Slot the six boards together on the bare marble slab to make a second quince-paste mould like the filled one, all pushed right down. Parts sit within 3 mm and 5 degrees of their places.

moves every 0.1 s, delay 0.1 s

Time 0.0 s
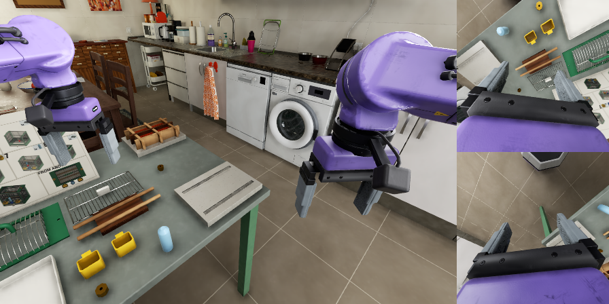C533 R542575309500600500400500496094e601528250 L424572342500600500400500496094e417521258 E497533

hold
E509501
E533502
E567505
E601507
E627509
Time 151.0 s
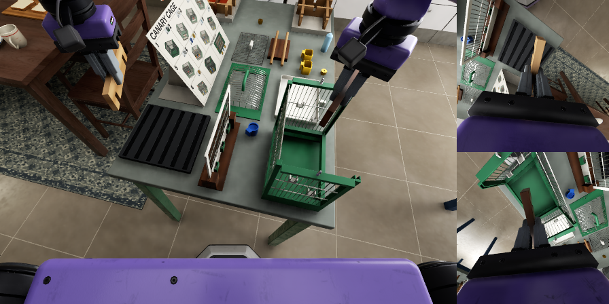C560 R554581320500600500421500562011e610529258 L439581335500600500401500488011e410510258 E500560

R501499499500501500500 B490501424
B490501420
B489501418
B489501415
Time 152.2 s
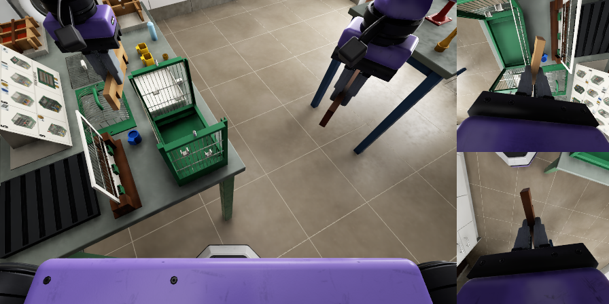C560 R554581320500600500422500562011e610529258 L439581335500600500401500488011e410510259 E500560

B489501413
B488501415
B489501417
B489501420
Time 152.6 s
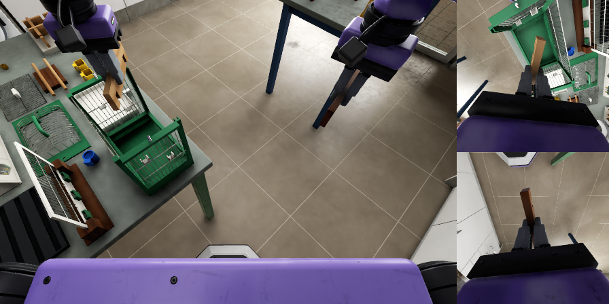C560 R554581320500600500422500562011e610529258 L439581335500600500401500488011e410510258 E500560

B490501423
B490501427
B491501430
B492501435
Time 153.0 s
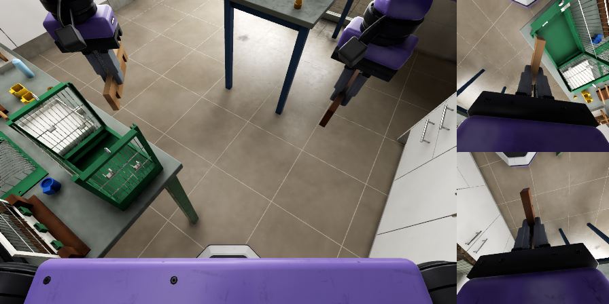C560 R554581320500600500422500562011e610529258 L439581335500600500401500488011e410510259 E500560

R499499500 L499500499 B493501439
B493501444
B493501449
R499500500 B494501455
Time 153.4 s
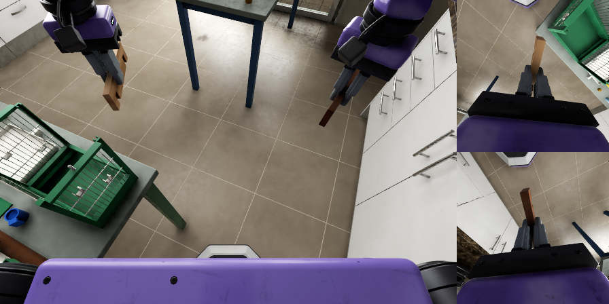C560 R554581320500600500422500562011e610529258 L439581335500600500401500488011e409510259 E500560

B495501461
B496501466
L499500500 B496501472
B497501478
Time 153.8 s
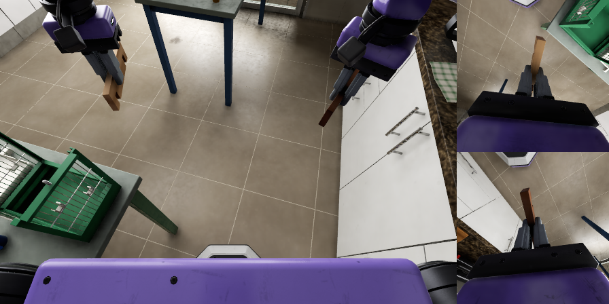C560 R554581321500600500422500562011e610528258 L439581335500600500401500488011e409510259 E500560

B498501484
R498499500500499500500 L498499499 B499501490
hold
L499500500
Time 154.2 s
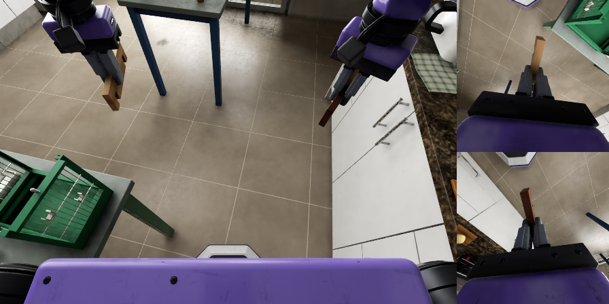C560 R554581321500600500422500562011e610528258 L439581335500600500401500488011e409510259 E500560

R500500500
hold
hold
hold
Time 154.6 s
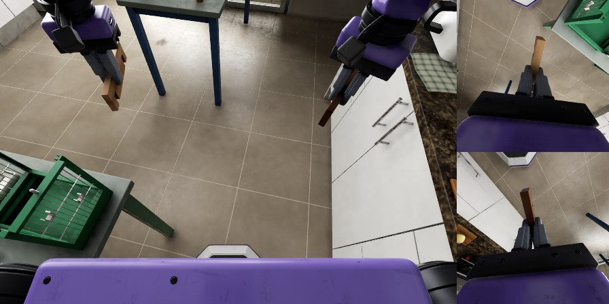C560 R553581321500600500421500562011e610528258 L439581335500600500401500488011e409510258 E500560

hold
B500500500
B503500500
B512500499
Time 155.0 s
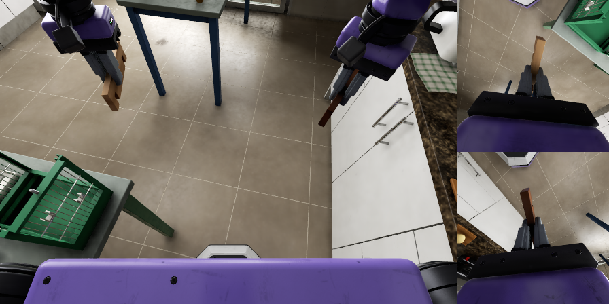C560 R553581321500600500421500562011e610528258 L439581335500600500401500488011e409510258 E500560

B524500497
B535500493
B546499490
B555499489
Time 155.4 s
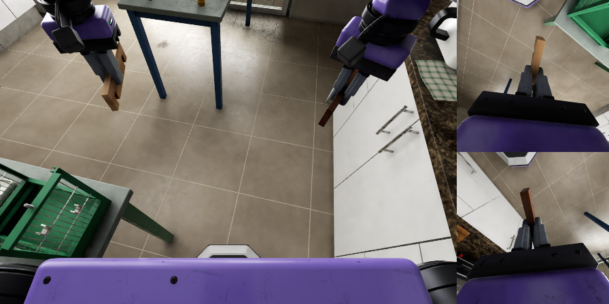C560 R554581321500600500421500562011e610529257 L439581335500600500401500488011e409510257 E500560

B562499490
B566499491
B569498491
B569498492
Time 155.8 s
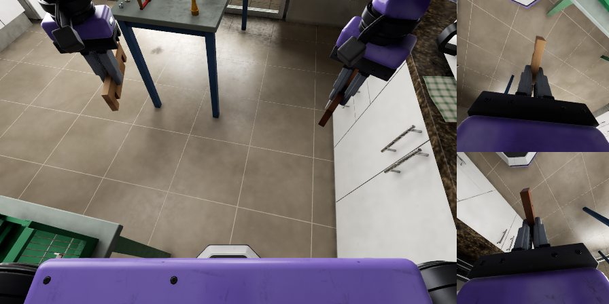C560 R553581321500600500421500562011e610529255 L439581335500600500401500488011e409510255 E500560

B567498494
B563499496
B556499496
B548499497
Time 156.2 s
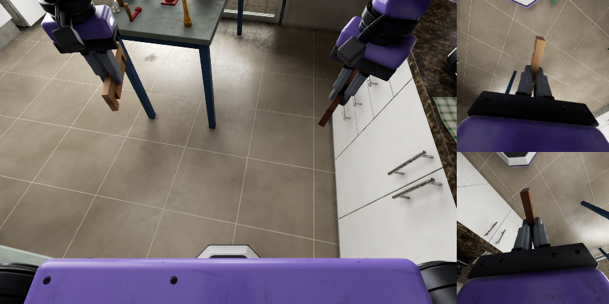C560 R553581321499600500421500562011e610528255 L439581335500600500401500488011e409509255 E500560

B537499498
B526499500
B514499501
hold
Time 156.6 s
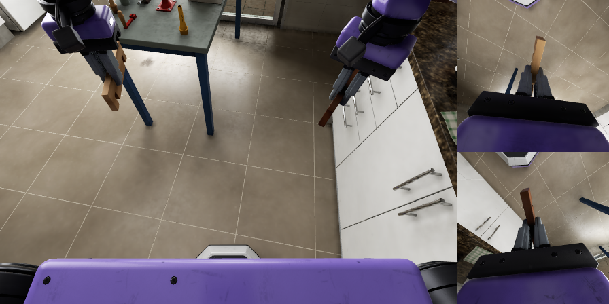C560 R553581320500600499421500562011e610528257 L439581335500600499401500488011e409509256 E500560

B503499505
B507499509
B512499513
B516499517
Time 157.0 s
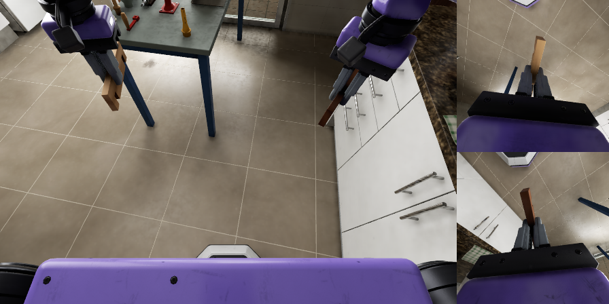C560 R553581321500600500421499562011e610529259 L439581335500600500401500488011e409510259 E500560

B520499522
L499500500 B524500526
B527500531
B531500534
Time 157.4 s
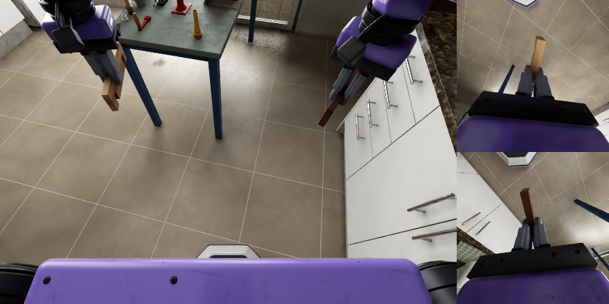C560 R553581321499600500421500562011e610529256 L439581335500600500401500488011e410510258 E500560

R499500501 B535500538
B539501543
R499500502 B542501548
B546502551
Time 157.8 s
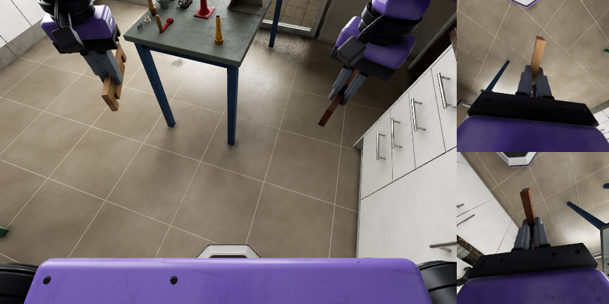C560 R553581321499600500421500562011e610528254 L438581335500600500401500488011e409510258 E500560

B549502554
L499500500 B552503557
B555503559
L499500500 B558504561
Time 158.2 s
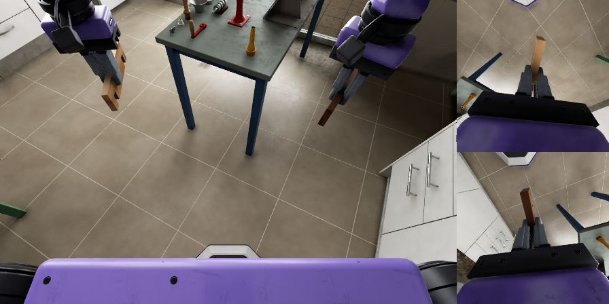C560 R553581321499600500421500562011e610528253 L439581335500600500401500488011e410510257 E500560

B561504563
B564505566
B566505567
B568505568
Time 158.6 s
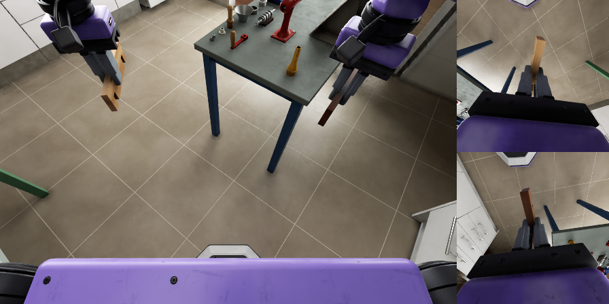C560 R553581321499600500421500562011e610528252 L438581335500600500401500488011e410510257 E500560

R498500500 B570505568
B572506571
B574506573
L498500500 B575506573
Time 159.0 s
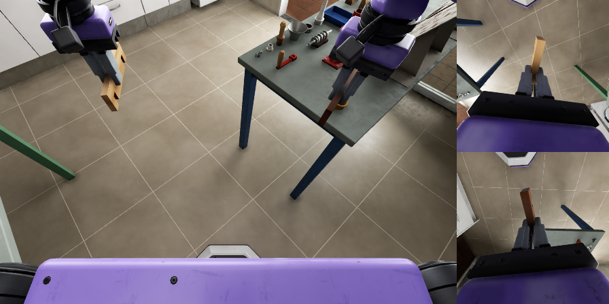C560 R553581321499600500421500562011e610528252 L438581335499600500401499488011e410510257 E500560

B576506573
B577506575
B579506575
R499499500 B579506577
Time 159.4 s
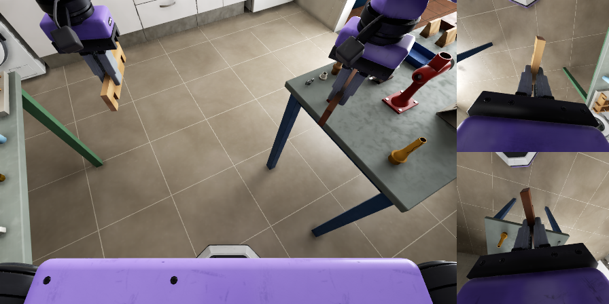C560 R553581321499600500421500562011e610528252 L438581335500600500401500488011e410510256 E500560

B580507578
B580507578
B580507577
B579506576
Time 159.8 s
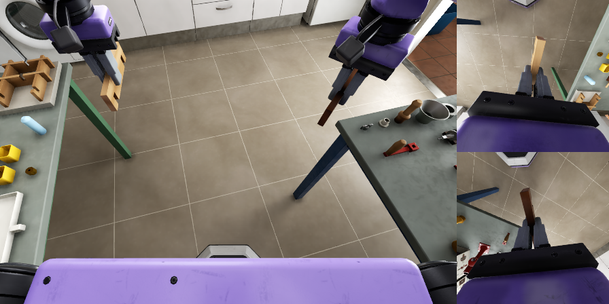C560 R553581321499600500421500562011e610528251 L438581335500600500401500488011e410510256 E500560

B579506577
B579506577
B579507577
B578506575
